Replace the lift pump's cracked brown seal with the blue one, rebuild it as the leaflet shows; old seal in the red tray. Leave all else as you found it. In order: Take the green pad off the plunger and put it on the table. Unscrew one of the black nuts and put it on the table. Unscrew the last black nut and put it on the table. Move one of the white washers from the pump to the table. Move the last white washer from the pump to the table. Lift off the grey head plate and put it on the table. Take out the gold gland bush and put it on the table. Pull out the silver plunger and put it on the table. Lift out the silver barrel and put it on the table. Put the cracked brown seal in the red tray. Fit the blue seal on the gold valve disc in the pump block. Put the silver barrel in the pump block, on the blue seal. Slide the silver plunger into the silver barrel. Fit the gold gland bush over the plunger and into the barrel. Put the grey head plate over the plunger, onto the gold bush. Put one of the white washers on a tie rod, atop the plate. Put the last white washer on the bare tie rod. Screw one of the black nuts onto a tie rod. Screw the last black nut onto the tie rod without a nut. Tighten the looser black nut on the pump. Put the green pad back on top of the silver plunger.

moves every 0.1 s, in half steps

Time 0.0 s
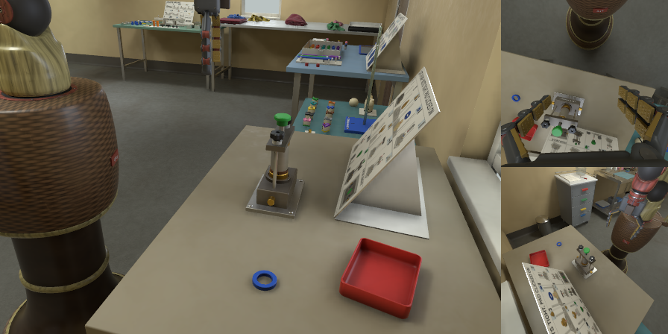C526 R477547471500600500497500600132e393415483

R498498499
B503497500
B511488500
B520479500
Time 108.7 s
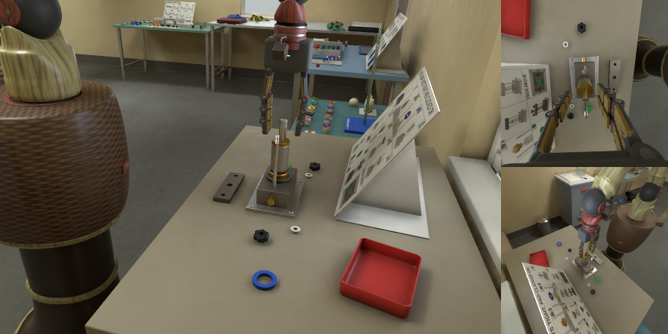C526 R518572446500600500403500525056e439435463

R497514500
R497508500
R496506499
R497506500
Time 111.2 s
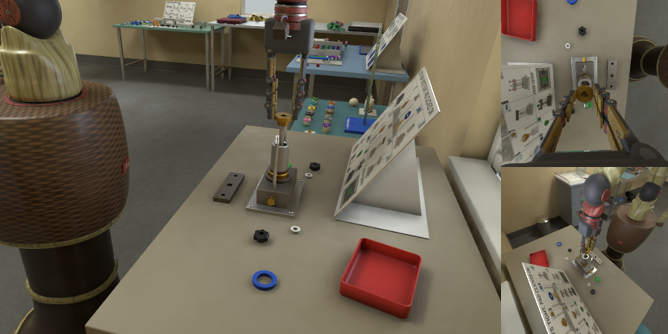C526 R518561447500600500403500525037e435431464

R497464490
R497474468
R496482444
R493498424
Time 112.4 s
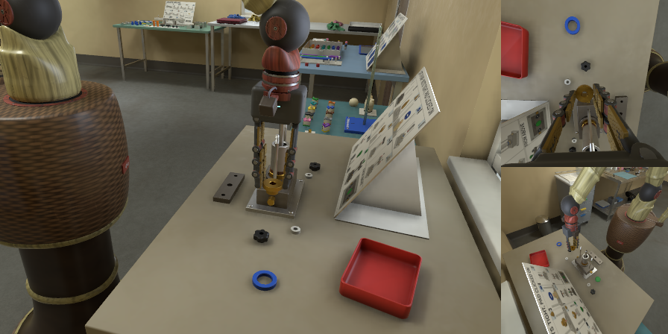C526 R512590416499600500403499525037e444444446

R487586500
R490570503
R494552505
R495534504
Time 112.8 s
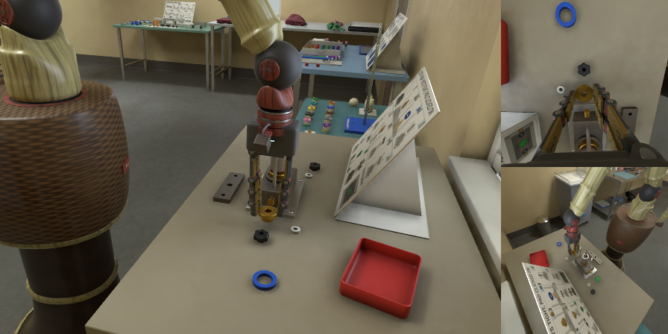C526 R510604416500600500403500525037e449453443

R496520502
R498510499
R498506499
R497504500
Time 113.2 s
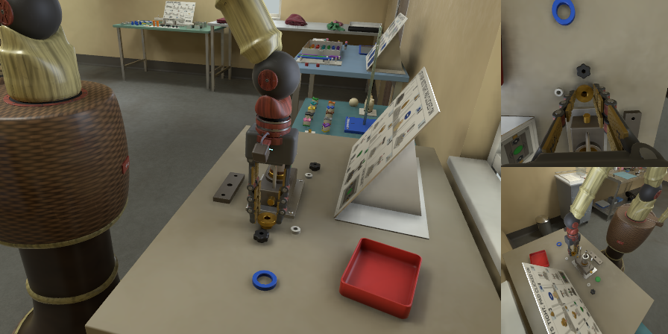C526 R510607415500600500403500525037e451455442

hold
hold
R498498503500500500519
hold
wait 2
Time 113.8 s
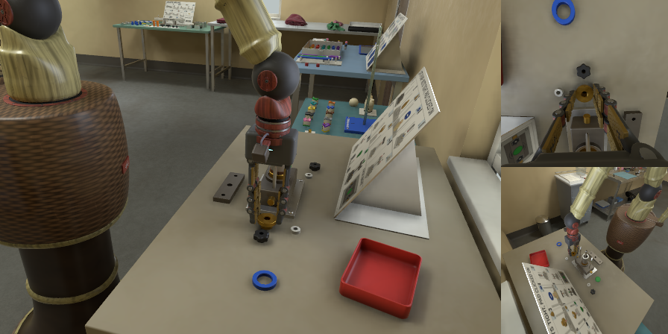C526 R510607415500600500403500525038e451455442

hold
R499496502
hold
hold
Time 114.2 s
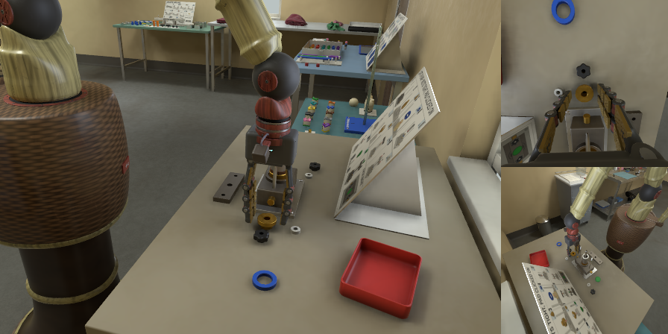C526 R510608416500600500403500525057e451456442

R499492502
R499482502
R498466506
R500452513
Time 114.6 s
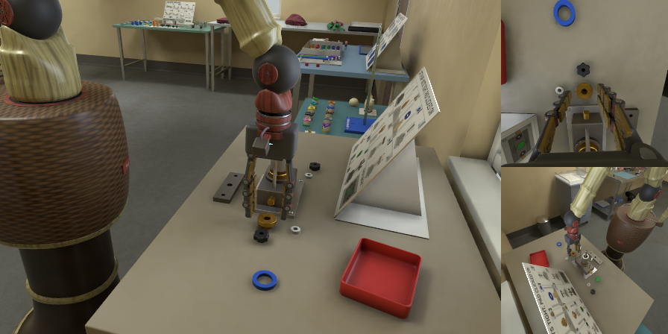C526 R510603416500600500403500525057e450453443

R501436521500500500476
R501418531500500500500
R503404538
R504400544
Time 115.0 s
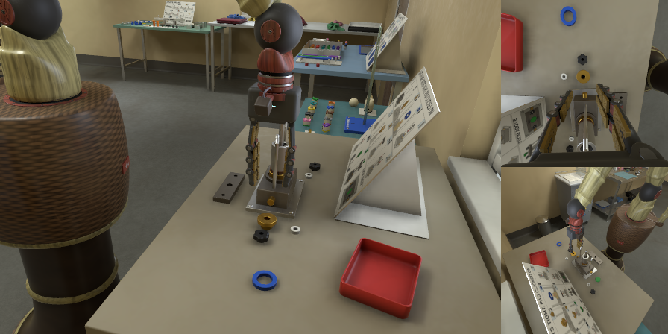C526 R511586423501600499403501525049e443443449

R507402546
R512406550
R513414555
R515420559
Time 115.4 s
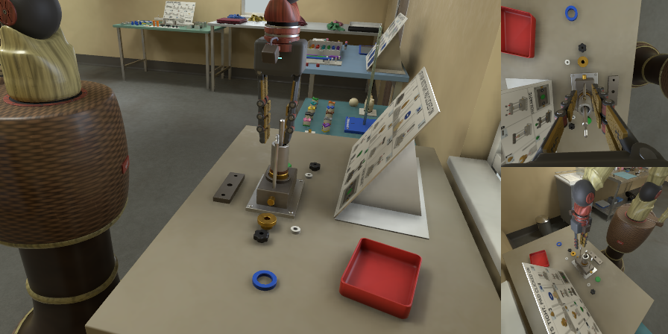C526 R514568433501600499403501525033e436434457

R513436561
R517458559
R515484552
R509504535
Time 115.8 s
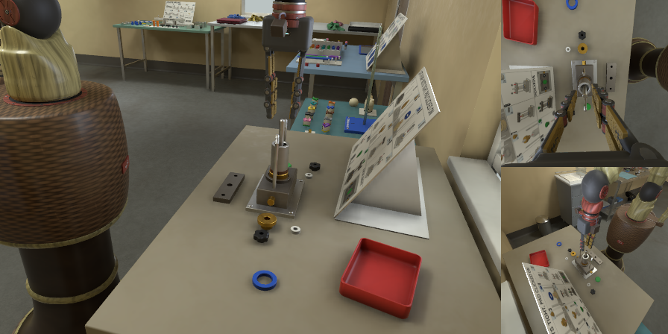C526 R517561445500600499403500525033e433430463

R501516518
R498524506
R496526499
R498520499
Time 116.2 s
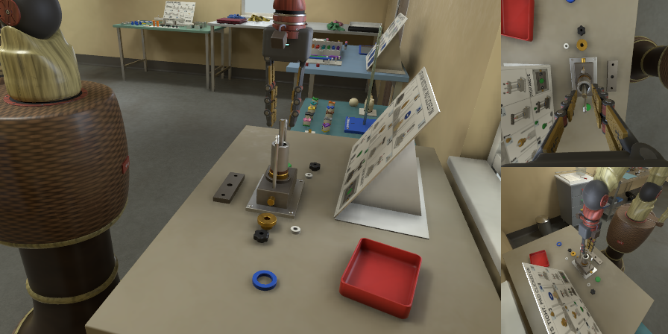C526 R517567446500600500403500525033e436432463

R499512502
R498508503
R496506502
hold
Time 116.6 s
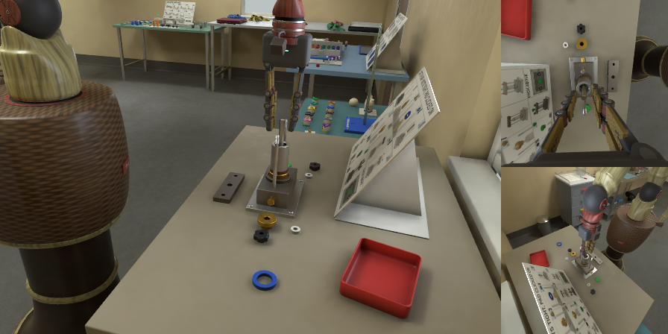C526 R517569446500600500403500525033e437433463

hold
hold
R497496500500500500468
hold
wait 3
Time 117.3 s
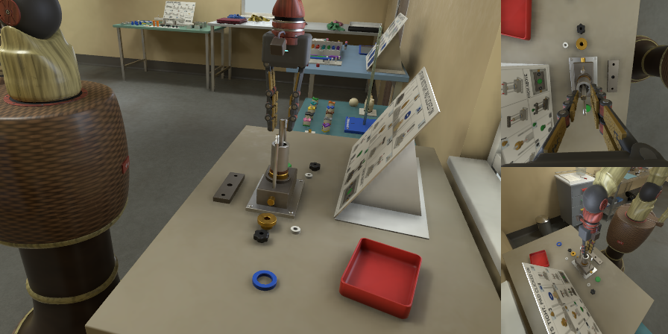C526 R517569446500600500403500525022e437433463

hold
hold
hold
hold
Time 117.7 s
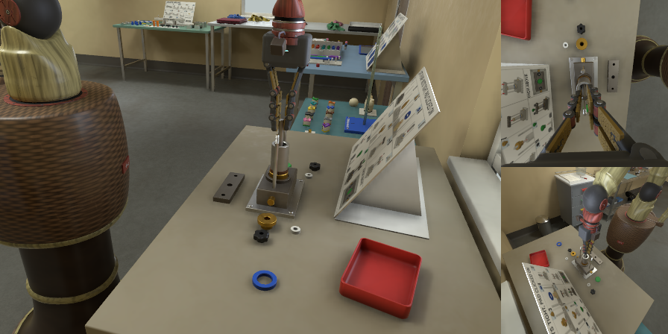C526 R517569446500600500403500525010e437433463

hold
R497490500
R499472502
R500452500
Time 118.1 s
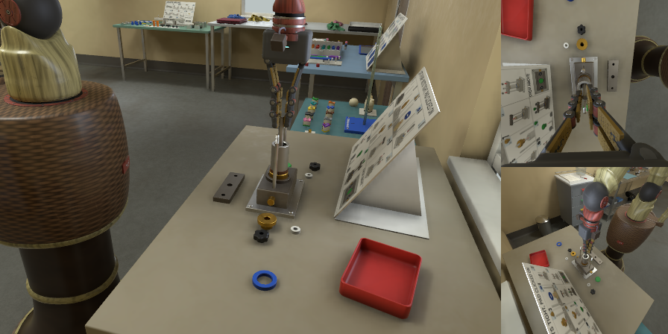C526 R517566446500600500403500525009e436433463

R497440500
R497440500
R500448500
R510462497
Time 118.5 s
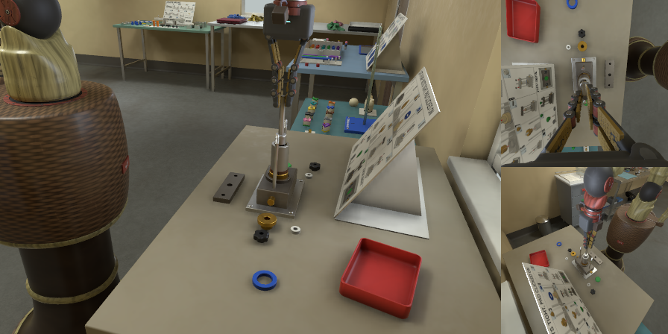C526 R517555446500600500403500525009e431429464

R531472493
R549488490
R560512488
R558540487
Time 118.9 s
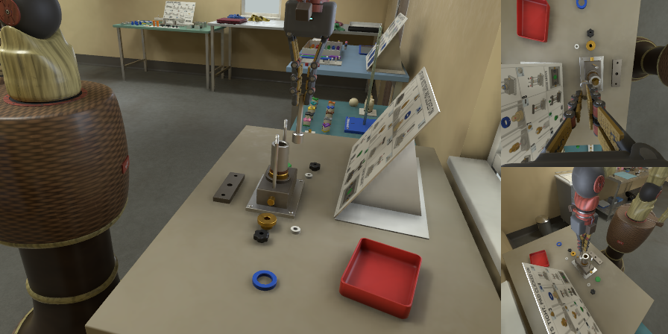C526 R528555444499600500403499525009e438432463

R551568484
R541588483
R529596489
R521590493
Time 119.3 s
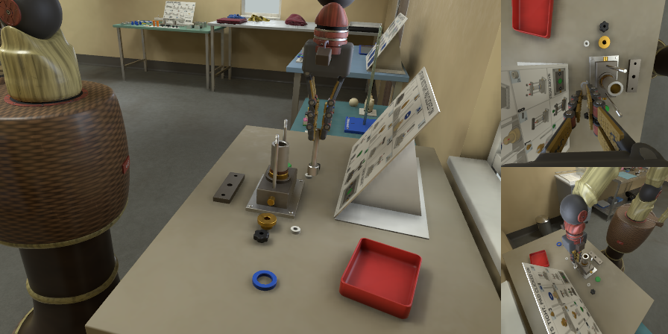C526 R537574441499600500403499525009e451444460

R514576495
R508558496
R504538498
R500524503
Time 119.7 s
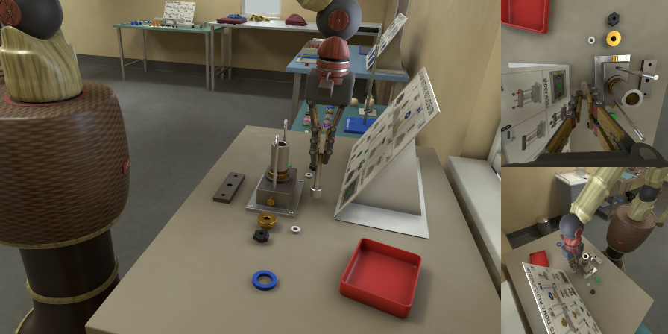C526 R539586440500600500403500525009e457452458

R499514504
R498510503
R496508502
R496508502
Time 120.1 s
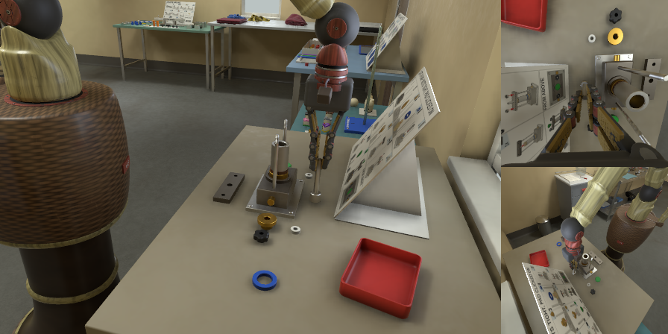C526 R539589441500600500403500525009e458454458

hold
hold
hold
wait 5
R498496503500500500523
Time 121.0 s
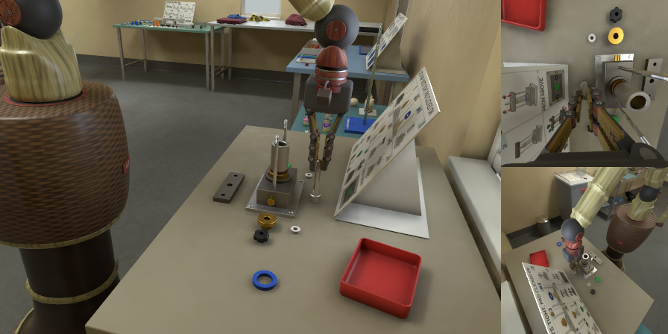C526 R539590441500600500403500525009e459454458

hold
hold
hold
R498496499
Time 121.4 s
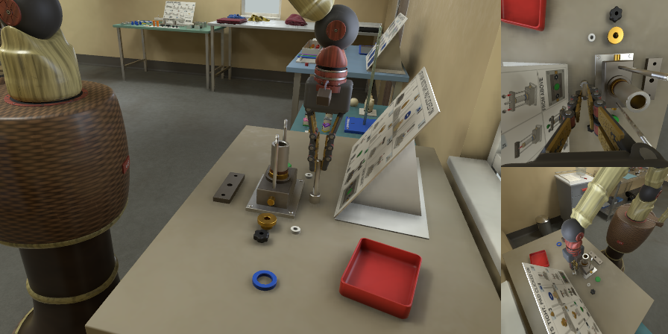C526 R539590441500600500403500525014e459454458

hold
hold
hold
hold
hold
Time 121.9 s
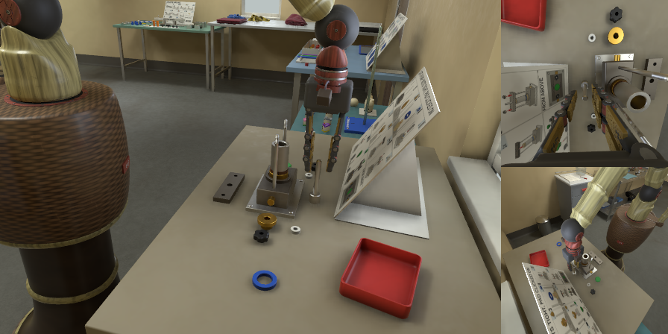C526 R539590441500600500403500525032e459454458

R497490500
R499472502
R495452504
R486436505
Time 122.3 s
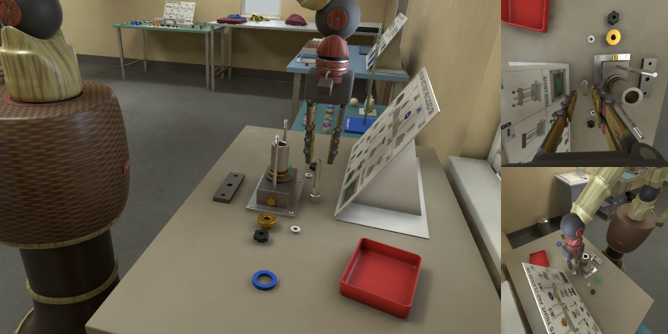C526 R539584441500600500403500525033e457452459

R469432507500500500524
R451436515
R430452522
R420474522
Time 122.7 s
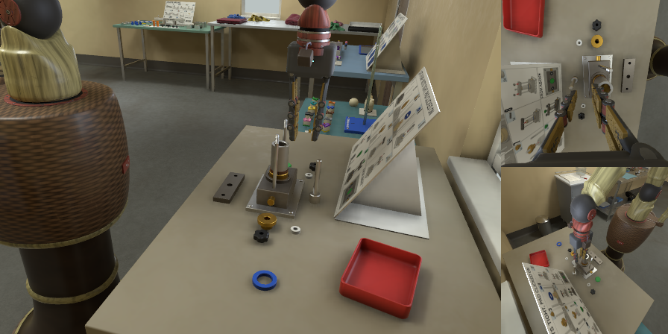C526 R528572444501600500403501525033e446441461

R425496518
R443518514
R467530507
R485538503
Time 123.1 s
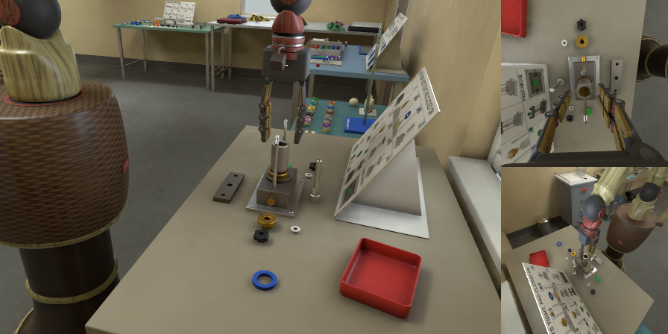C526 R517577447500600500403500525057e441437463

R496532499
R498522499
R496514499
R497508500
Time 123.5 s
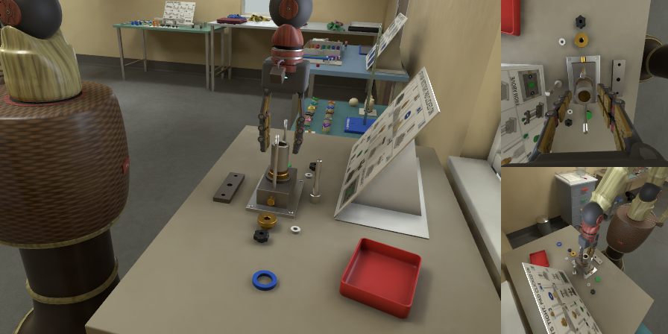C526 R517582447500600500403500525057e443440462

R499506502
hold
hold
hold
hold
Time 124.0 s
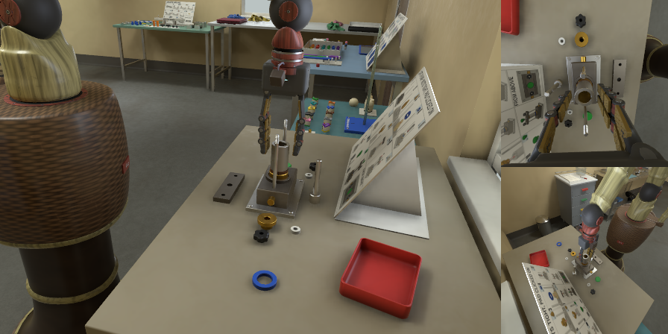C526 R518583447500600500403500525057e444440462

R497496500500500500472
hold
hold
hold
hold
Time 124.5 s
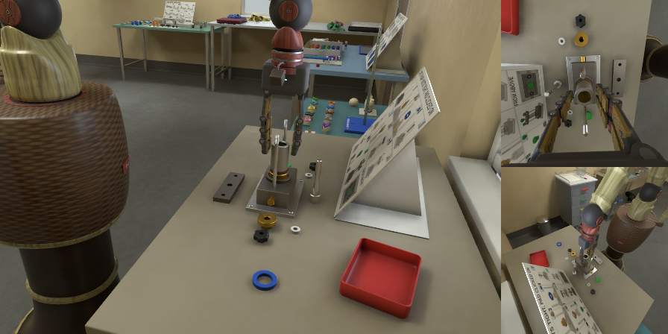C526 R518583447500600500403500525046e444440462

hold
hold
hold
hold
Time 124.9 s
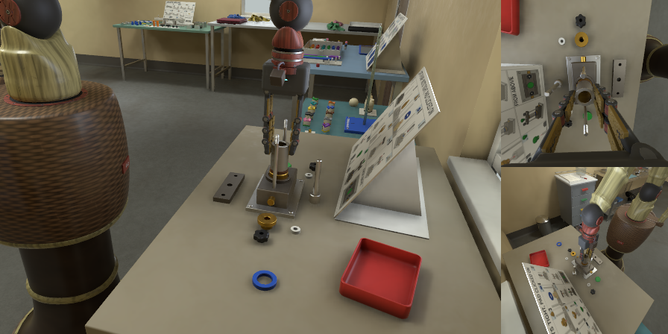C526 R518583447500600500403500525039e444440462

hold
R498492499
R498480499
R506466499
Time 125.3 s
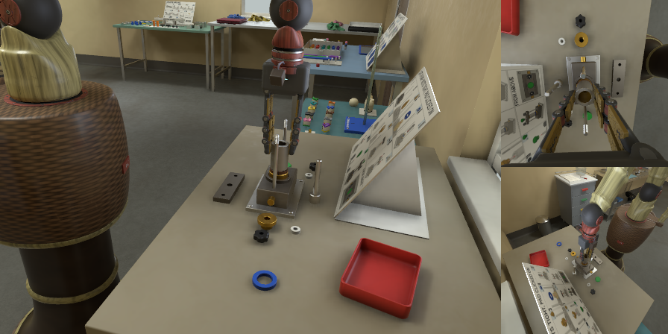C526 R518582447500600500403500525038e443440462

R520456498
R535454487
R555458469
R559470450
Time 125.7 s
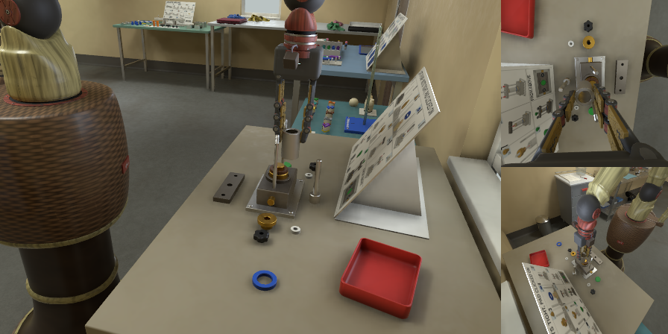C526 R525573444500600500403500525038e444439461

R550494432
R537522423
R525550418
R513570424
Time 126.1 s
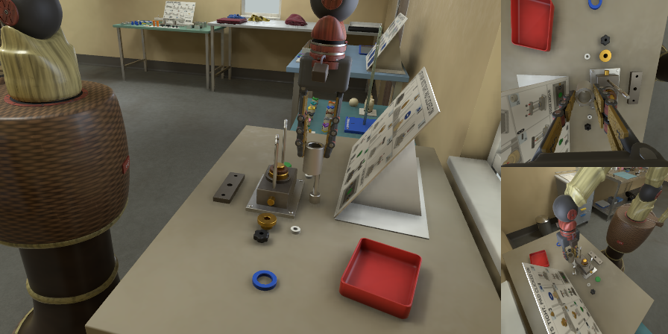C526 R534578428499600501403499525038e452448453

R502582438
R496580456
R491568473
R494550485
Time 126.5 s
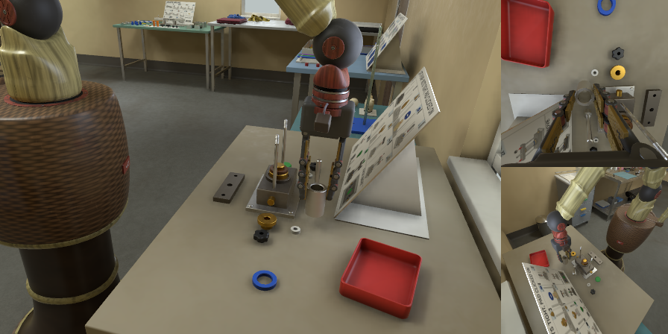C526 R534595417499600501403499525038e458459445

R498532496
R499520502
R499512502
R496506502
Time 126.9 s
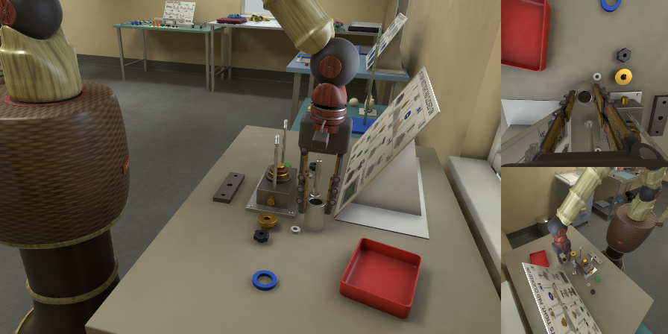C526 R535602417500600500403500525038e460463444

R496502502
hold
hold
R499494502
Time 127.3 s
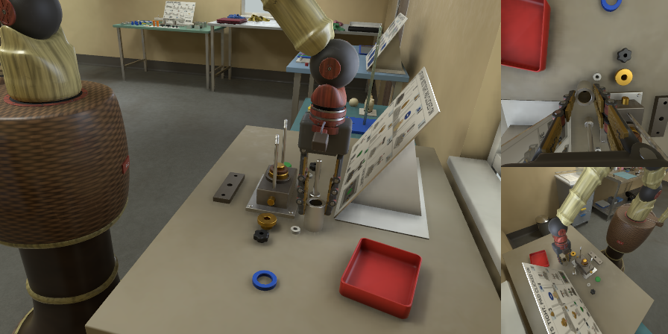C526 R535602416500600500403500525038e461463444

hold
hold
hold
R499496502498500499518
